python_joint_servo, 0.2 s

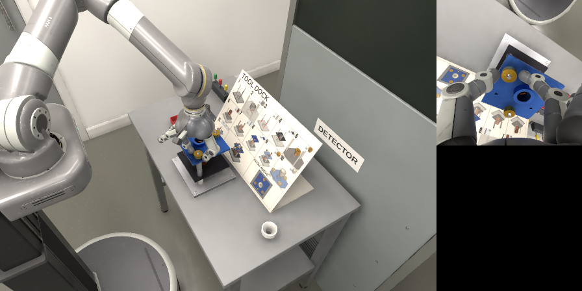R joints -57 68 -75 128 59 77 154, 469 -31 1001, 0 0 -100, -47 88 0, 34, tips 0 -30 176, 30 124 157, 0 27 179, -30 125 157. Torso joints 914. Base. Camera 211 -651 1792, 31 58 -75, 88 -48 -1
arm.servo_j([-1.000, 1.190, -1.318, 2.241, 1.025, 1.347, 2.687])
arm.gripper.move(0.034)
arm.move_thumb(0.000, -0.030, 0.176)
arm.move_index(0.030, 0.124, 0.157)
arm.move_middle(0.000, 0.027, 0.179)
arm.move_ring(-0.030, 0.125, 0.157)
torso.move(0.914)
base.move(0.000, 0.000, 0.000)

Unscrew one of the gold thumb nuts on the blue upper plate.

arm.servo_j([-0.999, 1.191, -1.315, 2.240, 1.028, 1.346, 2.686])
arm.move_thumb(0.000, -0.029, 0.176)
